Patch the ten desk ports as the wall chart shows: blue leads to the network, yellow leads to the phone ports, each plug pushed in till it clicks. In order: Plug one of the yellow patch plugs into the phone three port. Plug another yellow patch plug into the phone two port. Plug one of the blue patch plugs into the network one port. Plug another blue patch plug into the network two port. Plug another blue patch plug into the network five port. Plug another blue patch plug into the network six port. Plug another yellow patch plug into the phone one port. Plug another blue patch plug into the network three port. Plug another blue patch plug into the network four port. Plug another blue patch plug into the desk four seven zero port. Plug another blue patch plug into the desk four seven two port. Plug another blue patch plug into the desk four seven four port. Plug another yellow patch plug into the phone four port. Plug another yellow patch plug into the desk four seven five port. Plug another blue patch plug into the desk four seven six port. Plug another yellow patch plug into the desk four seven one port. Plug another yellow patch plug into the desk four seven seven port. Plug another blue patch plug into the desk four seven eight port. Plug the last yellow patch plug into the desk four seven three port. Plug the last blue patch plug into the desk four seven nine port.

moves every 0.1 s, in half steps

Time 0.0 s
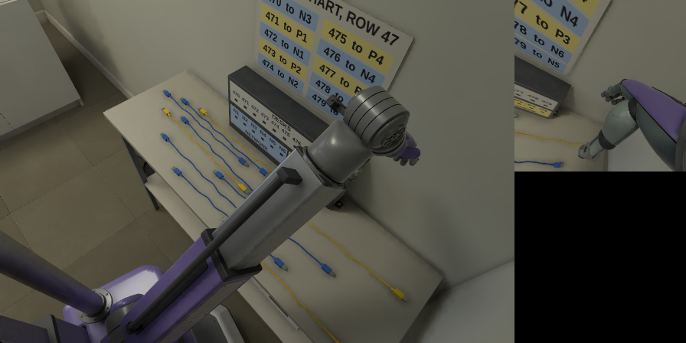C555 R566628348500600500586500552093t515490622i521603619m504605623r487605619l472601598e530596322

R499498497
Rm500499500
Ri498500500m500485501r500493502l500498501
Ri496500500m500461494r500464501l501481507
Ri495500500m501442477r501442485l504457503
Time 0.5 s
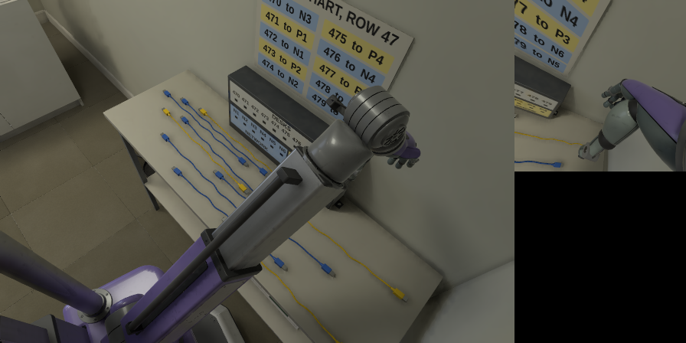C555 R566627348500600500586500552086t515490622i518603619m504577621r487583623l472590603e530595322

Rm502449466r503439464l509440482
Rm502471471r504462462l509452467
Rm501490484r503484472
Rm501497493r501496491l502495487
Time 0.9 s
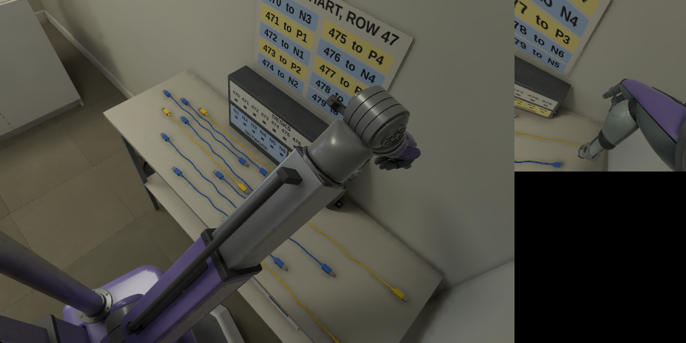C555 R566627348500600500586500552065t515490622i516603619m506537589r491532582l481534575e530595322

Rr500499497l502499498
R500500500r500500498l501499498
hold
R499500497e500500500
R499500497r500500498l501500498
